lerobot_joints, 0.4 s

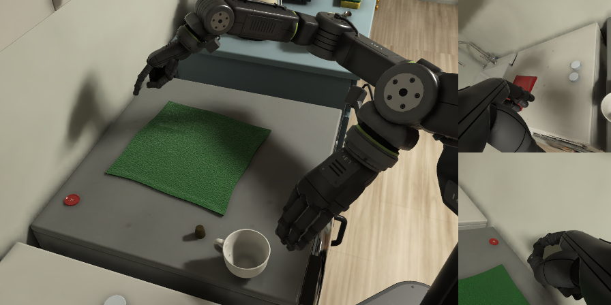R joints 53 88 -34 85 87 -59 18, 518 -558 1027, 26 17 -95, 93 -32 20, 0, tips 28 66 80, 24 92 102, 4 34 54, -8 31 49, -18 32 46. L joints 147 6 -114 93 -70 68 -101, 470 -66 1119, 0 0 -100, -100 0 0, 81, tips 13 10 103, 18 -89 104, 3 -90 105, -11 -90 102, -24 -88 86. Torso joints 615. Camera 733 207 1586, -32 -65 -69, -89 45 0
{"right_j1.pos": 53.5, "right_j2.pos": 88.3, "right_j3.pos": -33.9, "right_j4.pos": 84.9, "right_j5.pos": 87.4, "right_j6.pos": -59.1, "right_j7.pos": 18.0, "right_grip.pos": 0, "right_thumb_x.pos": 27.5, "right_thumb_y.pos": 65.5, "right_thumb_z.pos": 79.5, "right_index_x.pos": 24.0, "right_index_y.pos": 92.3, "right_index_z.pos": 101.8, "right_middle_x.pos": 4.2, "right_middle_y.pos": 34.2, "right_middle_z.pos": 53.5, "right_ring_x.pos": -8.1, "right_ring_y.pos": 31.2, "right_ring_z.pos": 49.4, "right_little_x.pos": -18.2, "right_little_y.pos": 31.8, "right_little_z.pos": 46.0, "left_j1.pos": 146.9, "left_j2.pos": 5.5, "left_j3.pos": -114.2, "left_j4.pos": 92.6, "left_j5.pos": -69.7, "left_j6.pos": 68.2, "left_j7.pos": -101.0, "left_grip.pos": 100, "left_thumb_x.pos": 12.7, "left_thumb_y.pos": 10.3, "left_thumb_z.pos": 103.3, "left_index_x.pos": 17.7, "left_index_y.pos": -89.0, "left_index_z.pos": 104.3, "left_middle_x.pos": 3.3, "left_middle_y.pos": -89.5, "left_middle_z.pos": 105.2, "left_ring_x.pos": -10.5, "left_ring_y.pos": -90.1, "left_ring_z.pos": 102.1, "left_little_x.pos": -23.7, "left_little_y.pos": -87.9, "left_little_z.pos": 85.7, "t1.pos": 615.5}

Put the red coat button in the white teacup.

{"right_j1.pos": 71.1, "right_j2.pos": 60.5, "right_j3.pos": -51.9, "right_j4.pos": 60.4, "right_j5.pos": 62.2, "right_j6.pos": -54.8, "right_j7.pos": 23.2, "right_grip.pos": 0, "right_thumb_x.pos": 27.5, "right_thumb_y.pos": 65.7, "right_thumb_z.pos": 79.7, "right_index_x.pos": 23.9, "right_index_y.pos": 92.7, "right_index_z.pos": 101.9, "right_middle_x.pos": 4.1, "right_middle_y.pos": 34.2, "right_middle_z.pos": 53.4, "right_ring_x.pos": -8.0, "right_ring_y.pos": 31.6, "right_ring_z.pos": 50.0, "right_little_x.pos": -18.0, "right_little_y.pos": 31.8, "right_little_z.pos": 45.9, "left_j1.pos": 147.1, "left_j2.pos": 5.6, "left_j3.pos": -114.2, "left_j4.pos": 92.9, "left_j5.pos": -69.7, "left_j6.pos": 68.2, "left_j7.pos": -100.9, "left_grip.pos": 100, "left_thumb_x.pos": 12.7, "left_thumb_y.pos": 10.3, "left_thumb_z.pos": 103.3, "left_index_x.pos": 17.7, "left_index_y.pos": -89.0, "left_index_z.pos": 104.3, "left_middle_x.pos": 3.3, "left_middle_y.pos": -89.5, "left_middle_z.pos": 105.2, "left_ring_x.pos": -10.5, "left_ring_y.pos": -90.1, "left_ring_z.pos": 102.1, "left_little_x.pos": -23.7, "left_little_y.pos": -87.9, "left_little_z.pos": 85.7, "t1.pos": 615.6}
